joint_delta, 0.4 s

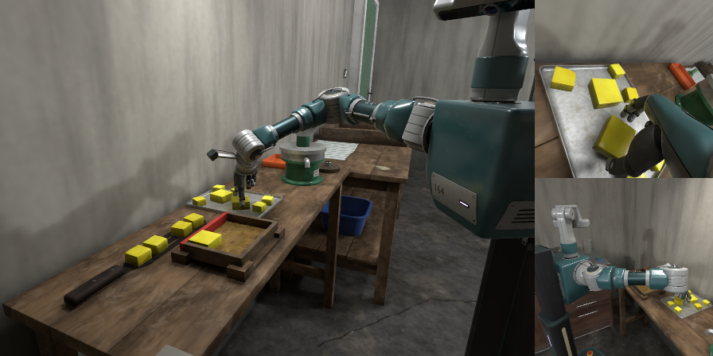R joints 105 68 -122 99 -121 88 -61, 507 -450 35, 1 0 -100, 11 -99 0, 69, tips 15 5 125, 23 89 126, 6 89 125, -10 40 66, -22 39 59. Torso joints 605. Base. Camera 479 551 418, -6 -95 -30, -100 6 0

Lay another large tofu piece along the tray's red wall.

R495499500499498496503496t500503499i500499499m500496500r500500500l500500500 B500500500
